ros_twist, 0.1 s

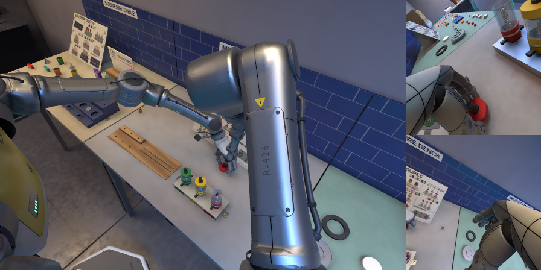R 600 -207 500, 0 0 -100, 100 0 0, 104, tips 9 -10 133, 25 112 135, 7 113 135, -11 113 131. L 742 52 20, 0 0 -100, -26 97 0, 40, tips 14 -21 134, 26 -77 136, 7 -76 136, -11 -43 71. Base. Camera 331 -461 892, 35 60 -72, 87 -50 1

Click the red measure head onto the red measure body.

right_twist: {linear: {x: 0.000, y: 0.000, z: 0.000}, angular: {x: 0.00, y: 0.00, z: 0.00}}
right_gripper: {position: 0.104}
right_thumb: {thumb_x: 0.000, thumb_y: 0.000, thumb_z: 0.000}
right_index: {index_x: 0.000, index_y: 0.000, index_z: 0.000}
right_middle: {middle_x: 0.000, middle_y: 0.000, middle_z: 0.000}
right_ring: {ring_x: 0.000, ring_y: 0.000, ring_z: 0.000}
left_twist: {linear: {x: 0.000, y: 0.000, z: 0.000}, angular: {x: 0.00, y: 0.00, z: 0.00}}
left_gripper: {position: 0.023}
left_thumb: {thumb_x: 0.009, thumb_y: -0.135, thumb_z: -0.019}
left_index: {index_x: 0.000, index_y: 0.063, index_z: -0.010}
left_middle: {middle_x: -0.010, middle_y: 0.049, middle_z: -0.008}
left_ring: {ring_x: 0.000, ring_y: -0.002, ring_z: -0.022}
cmd_vel: {linear: {x: 0.000, y: 0.000}, angular: {z: 0.00}}
